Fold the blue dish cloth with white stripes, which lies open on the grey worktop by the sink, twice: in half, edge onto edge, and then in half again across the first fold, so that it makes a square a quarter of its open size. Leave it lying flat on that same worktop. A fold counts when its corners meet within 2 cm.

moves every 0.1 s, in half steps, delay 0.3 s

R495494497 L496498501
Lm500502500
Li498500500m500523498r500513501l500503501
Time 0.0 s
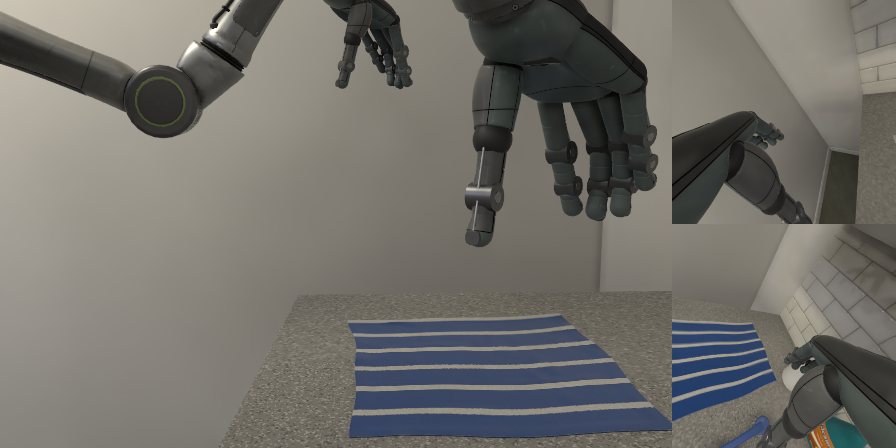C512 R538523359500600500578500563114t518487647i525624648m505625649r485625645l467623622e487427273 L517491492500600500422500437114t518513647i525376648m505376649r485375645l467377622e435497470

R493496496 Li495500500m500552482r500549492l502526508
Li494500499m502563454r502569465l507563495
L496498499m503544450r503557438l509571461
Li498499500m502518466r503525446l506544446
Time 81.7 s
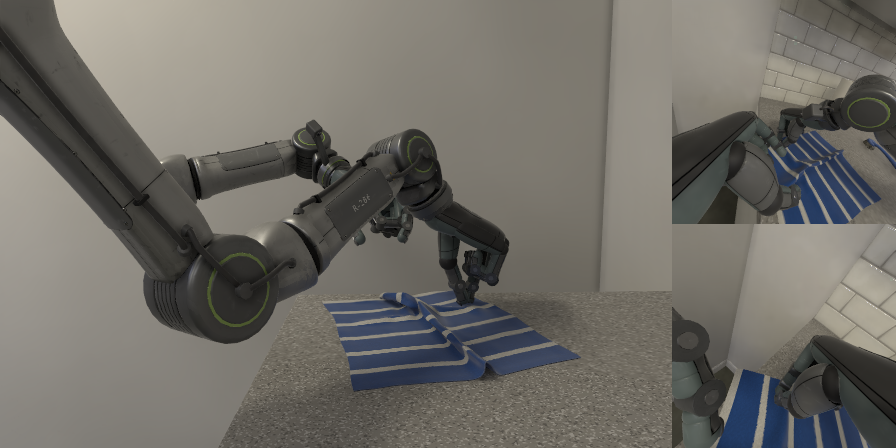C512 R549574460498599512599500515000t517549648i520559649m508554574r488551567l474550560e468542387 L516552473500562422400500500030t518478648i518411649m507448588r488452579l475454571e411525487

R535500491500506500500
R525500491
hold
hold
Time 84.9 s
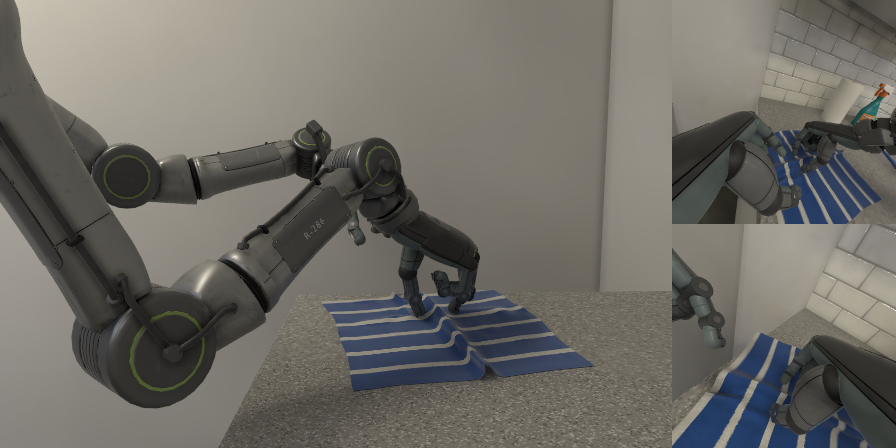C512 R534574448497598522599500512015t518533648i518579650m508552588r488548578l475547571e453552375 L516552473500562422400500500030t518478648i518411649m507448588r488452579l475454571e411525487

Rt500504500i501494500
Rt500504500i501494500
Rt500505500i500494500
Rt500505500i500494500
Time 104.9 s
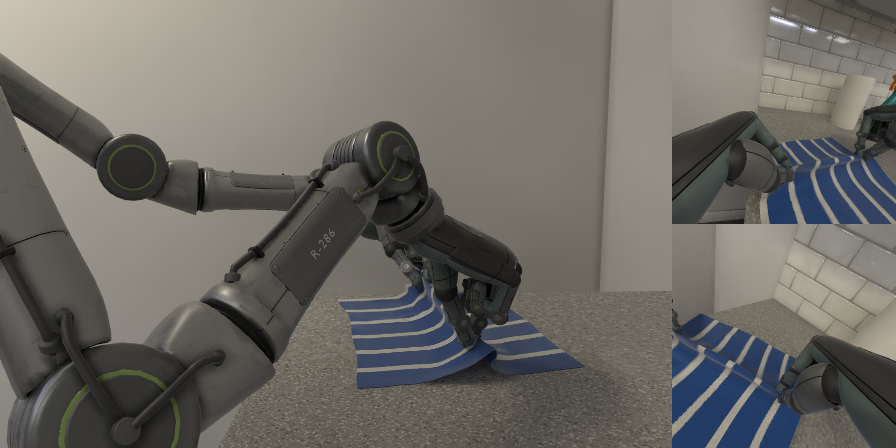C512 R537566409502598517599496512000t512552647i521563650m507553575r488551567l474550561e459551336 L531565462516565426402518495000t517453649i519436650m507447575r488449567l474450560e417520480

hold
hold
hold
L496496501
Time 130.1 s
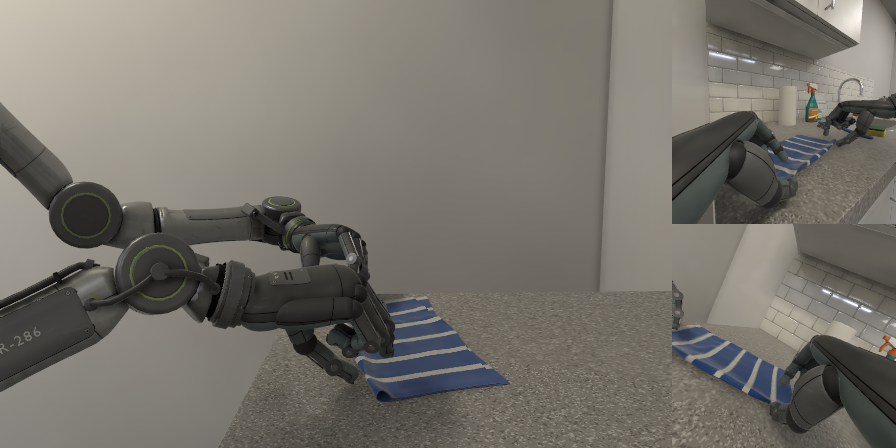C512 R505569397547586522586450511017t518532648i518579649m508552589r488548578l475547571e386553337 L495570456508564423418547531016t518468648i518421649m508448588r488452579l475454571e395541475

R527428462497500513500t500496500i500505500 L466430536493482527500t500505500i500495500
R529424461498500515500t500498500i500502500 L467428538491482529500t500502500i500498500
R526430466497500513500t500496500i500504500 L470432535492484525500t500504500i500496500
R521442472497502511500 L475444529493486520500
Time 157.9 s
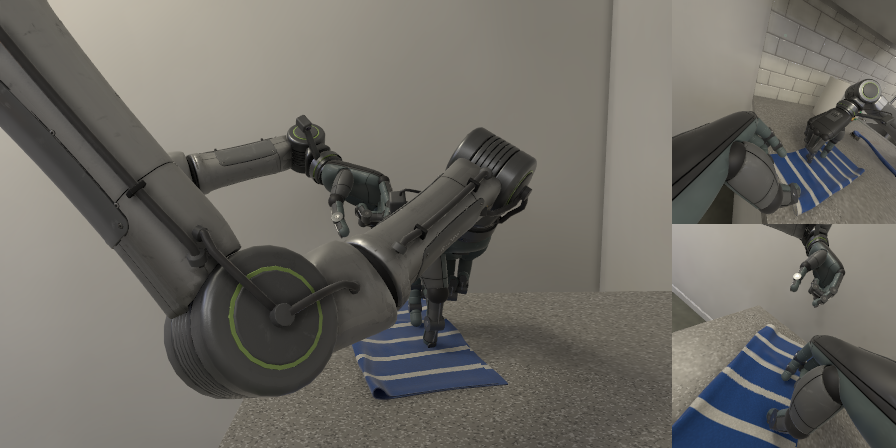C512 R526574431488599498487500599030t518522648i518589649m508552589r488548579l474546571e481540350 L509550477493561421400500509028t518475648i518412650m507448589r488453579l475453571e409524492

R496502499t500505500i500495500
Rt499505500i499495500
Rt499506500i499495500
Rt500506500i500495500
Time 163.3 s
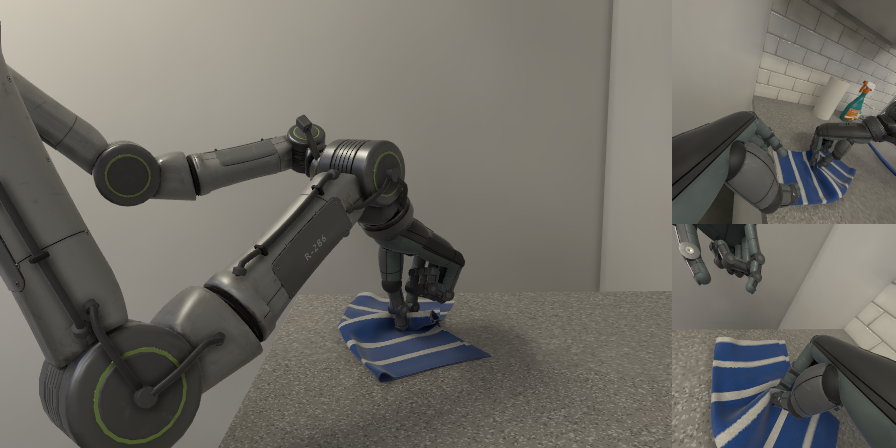C512 R521573437492599510581500558000t518546649i520563650m508554574r488551566l474550560e452554358 L509550477493561421400500509028t518475648i518412650m507448589r488453579l475453571e409524492

R489498507499536498500
R489498507499536498500
R491498506500536500500
R489498507498536501500
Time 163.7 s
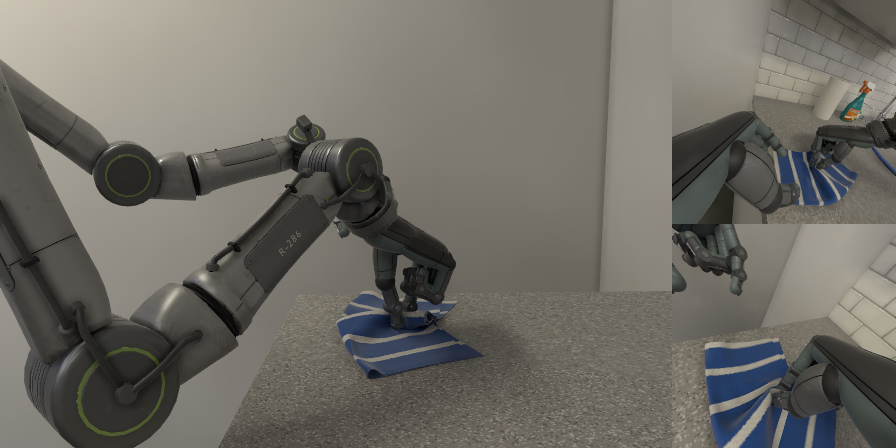C512 R520573438494599511591501541000t518546649i520563650m508554574r488551566l474550560e445556365 L509550477493561421400500509028t518475648i518412650m507448589r488453579l475453571e409524492

R492498508498536501500
R492488508498532499500 L502500491
R493468506499526498500 L510502477
R493450504499518498500 L519504462
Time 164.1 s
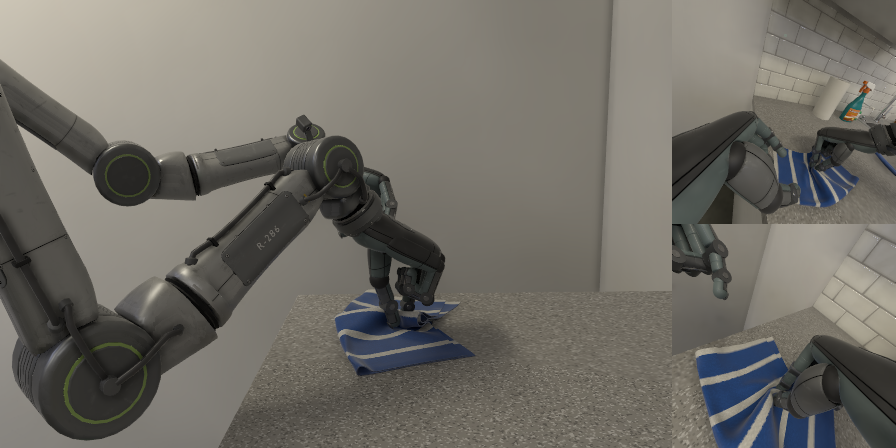C512 R519573439496599512598501521000t518546649i520563650m508554574r488551566l474550560e439556373 L509550477493561421400500509028t518475648i518412650m507448589r488453579l475453571e409524492

R496438501 L525506452
R498446501 L526508450502498499500
R498464499 L525508454
L518506464
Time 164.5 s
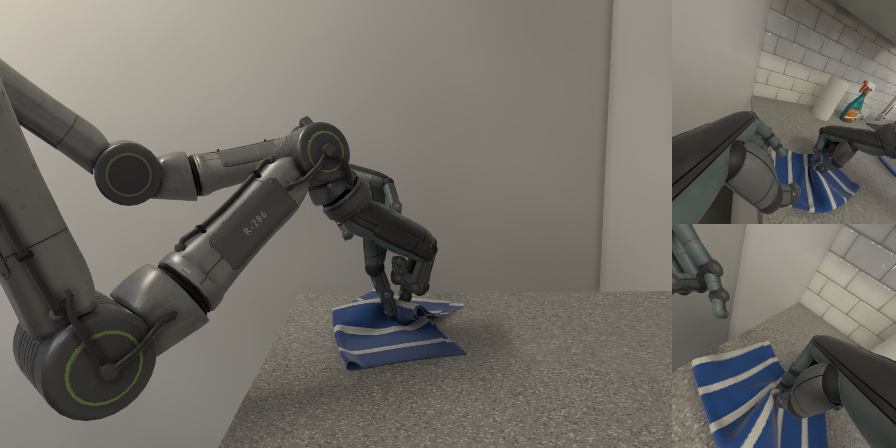C512 R519567440499599513600500509000t518546649i520563650m508554574r488551566l474550560e438555379 L512551472493561421400500509028t518475648i518412650m507448589r488453579l475453571e411524489

hold
L502500491
L499498496500500500500
hold
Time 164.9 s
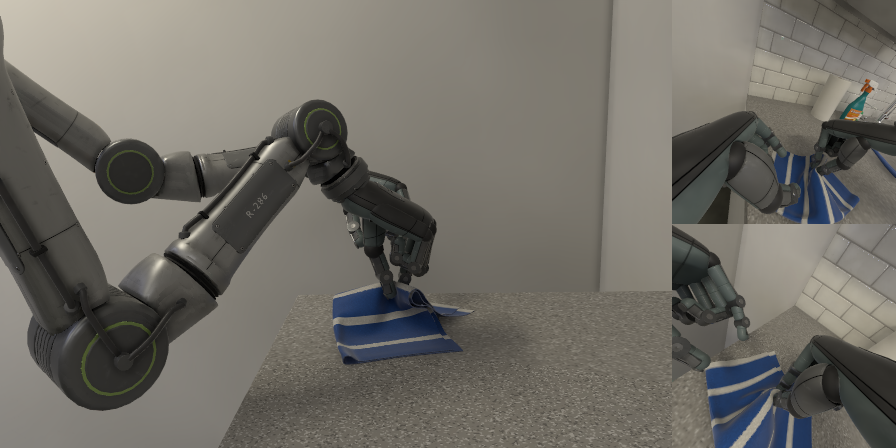C512 R519563440499599512600500509000t518546649i520563650m508554574r488551566l474550560e440554380 L516552466493562421400500509028t518475648i518412650m507448589r488453579l475453571e414523485

R498498501
R498496501 L496494501t500501500
R498482501 L495478505t500502500i500499500
R498466501 L496462509
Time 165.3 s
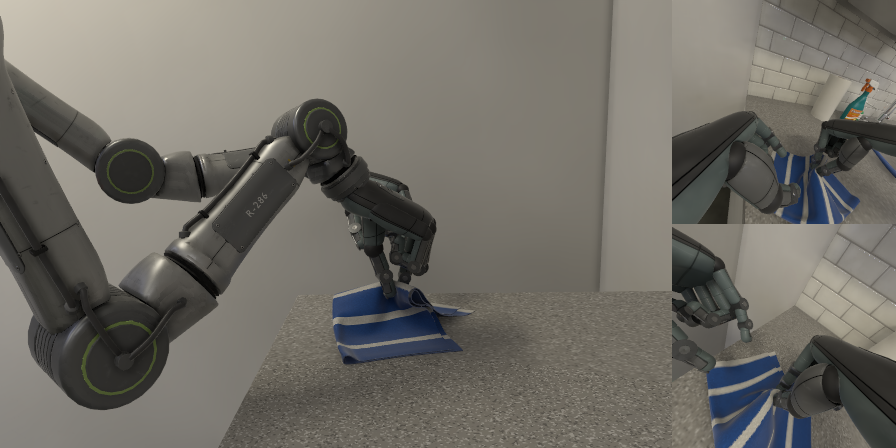C512 R519563440499599512600500509000t518546649i520563650m508554574r488551566l474550560e440554380 L516552466493562421400500509028t518475648i518412650m507448589r488453579l475453571e414523484

R498452501 L497446511t501502500i500498500
R500444500 L499442511i500499500
R504436501 L504440509t500502500i499498500
R509430502 L510442506i500499500
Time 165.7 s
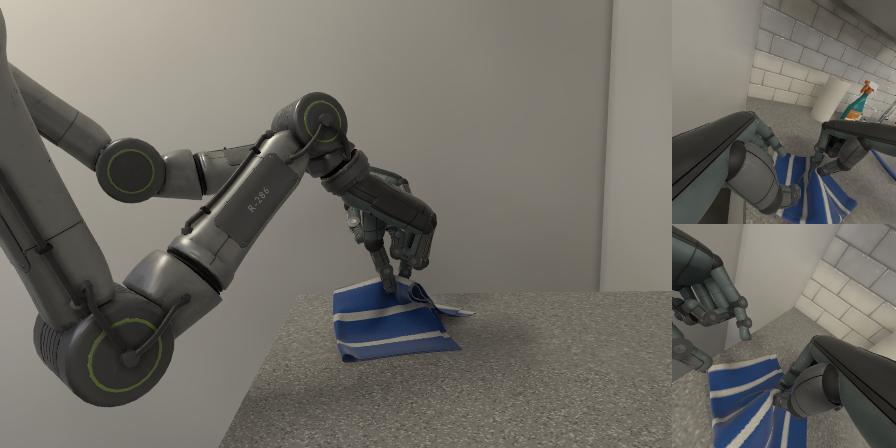C512 R519559440499599512600500509000t518546649i520563650m508554574r488551566l474550560e442553381 L516548467493562422400500508030t518477648i518411650m507448589r488453579l475453571e414522485

R515428500 L513446503t500503500i500497500
R517428502 L517450502t500501500i500499500
R519426501 L520450499t500503500i500497500
R517428502 L520452499t500501500i500500499
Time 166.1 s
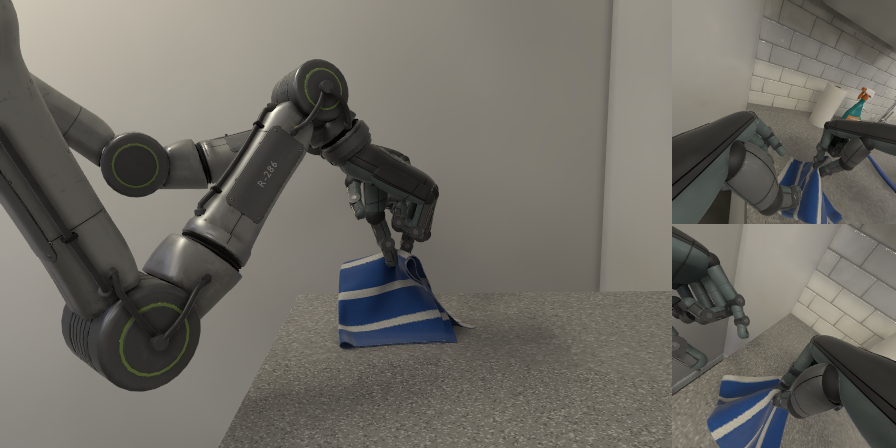C512 R520549440499599512600500509000t518546649i520563650m508554574r488551566l474550560e449551384 L518539468493562422400500509033t518479648i518409650m507448589r488453579l475453571e416519487

R515432502 L518454497t500503500i500498500
R513442501 L514462498
R508458500 L508472498
L502484499
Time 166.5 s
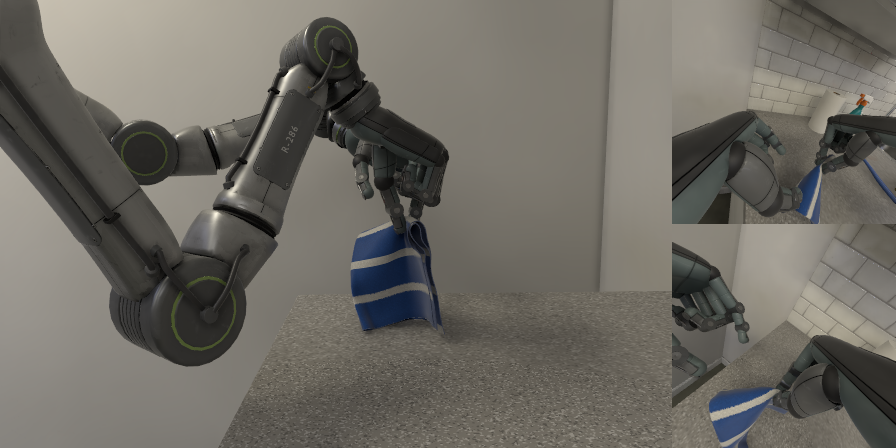C512 R524538440499599512600500509000t518546649i520563650m508554574r488551566l474550560e461546386 L521532468493562422400500509036t518481648i518407649m507448589r488453579l475453571e420514489

hold
hold
hold
R496498501
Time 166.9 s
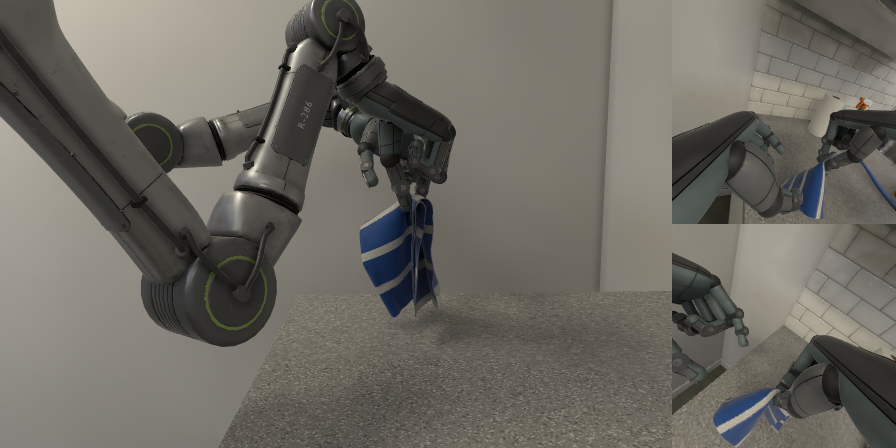C512 R525533440499599512600500509000t518546649i520563650m508554574r488551566l474550560e466544386 L523529468493562422400500509038t518483648i518405650m507448589r488453579l475453571e421512489

hold
hold
R495498503
hold
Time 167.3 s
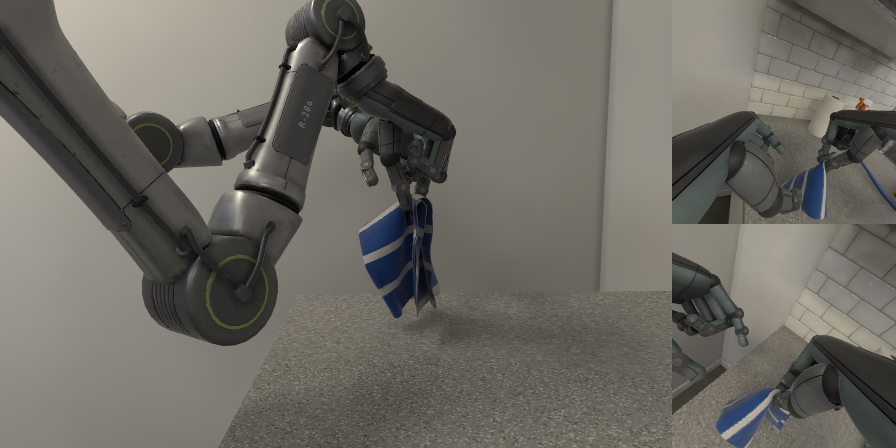C512 R525533440499599512600500509000t518546649i520563650m508554574r488551566l474550560e466543386 L523528468493562422400500509038t518483648i518405650m507448589r488453579l475453571e421512489

hold
hold
hold
hold
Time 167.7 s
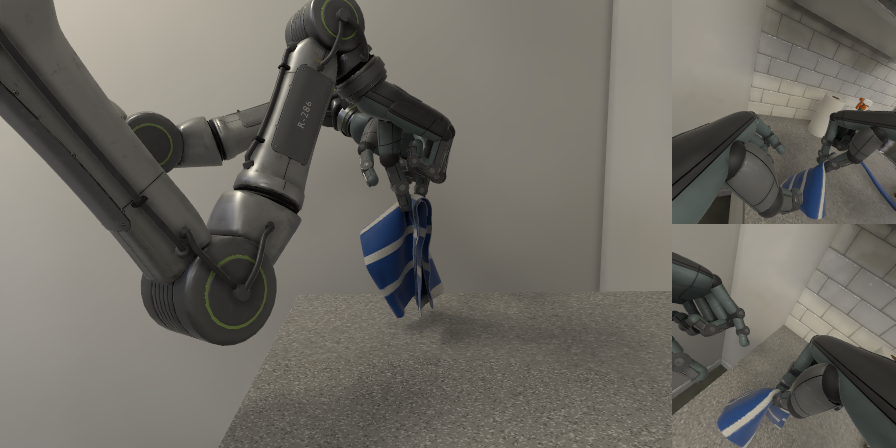C512 R525533441499599512600500509000t518546649i520563650m508554574r488551566l474550560e466544387 L523528468493562422400500509038t518483648i518405650m507448589r488453579l475453571e421512489

hold
hold
hold
hold
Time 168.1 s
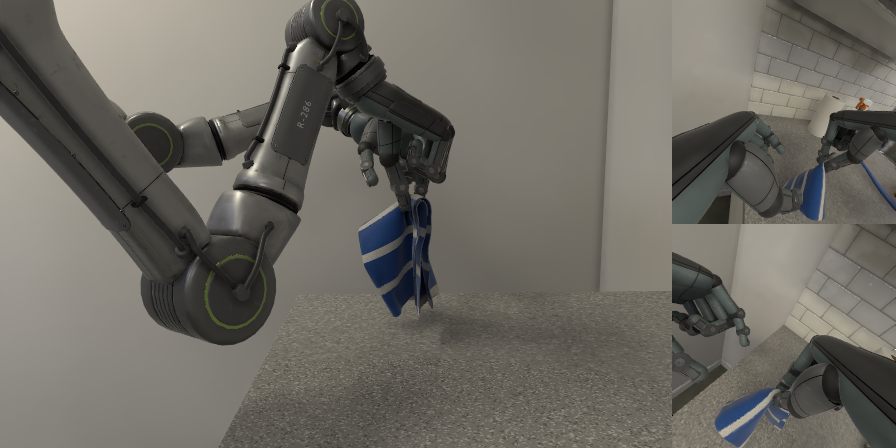C512 R525533441499599512600500509000t518546649i520563650m508554574r488551566l474550560e465544387 L523528468493562422400500509038t518483648i518405650m507448589r488453579l475453571e421512489

hold
hold
hold
hold
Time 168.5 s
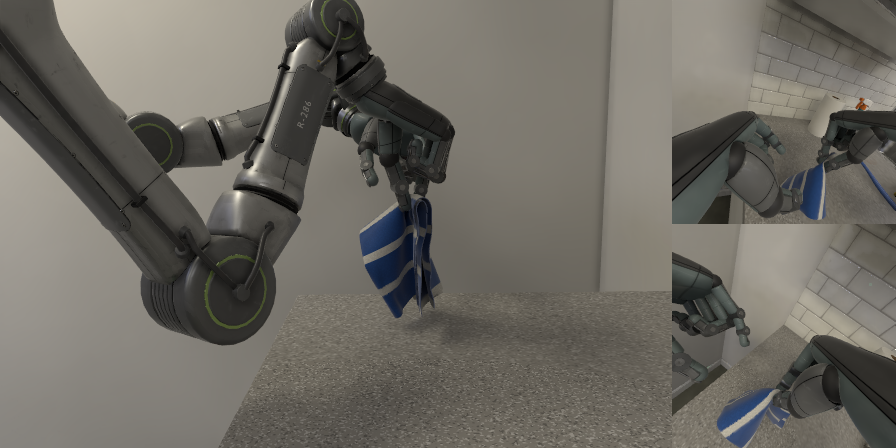C512 R525533441499599512600500509000t518546649i520563650m508554574r488551566l474550560e465544387 L523528468493562422400500509038t518483648i518405650m507448589r488453579l475453571e421512489

hold
hold
hold
hold
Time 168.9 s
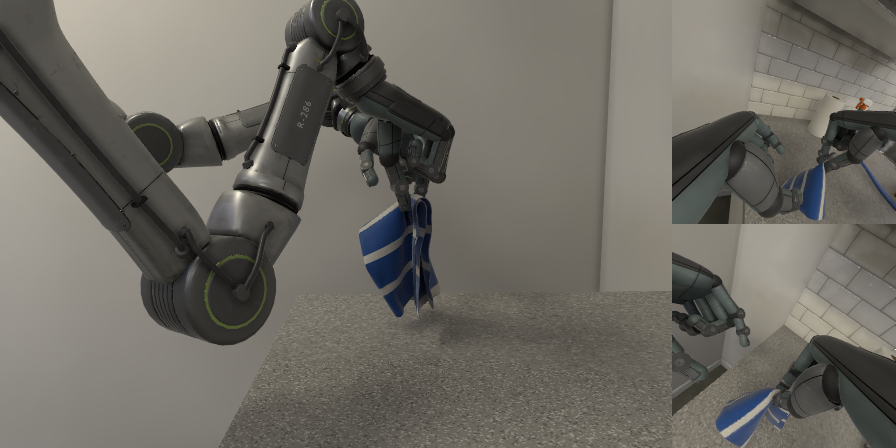C512 R525533441499599512600500509000t518546649i520563650m508554574r488551566l474550560e465544387 L523528468493562421400500509038t518483648i518405650m507448589r488453579l475453571e421512489

hold
hold
hold
hold
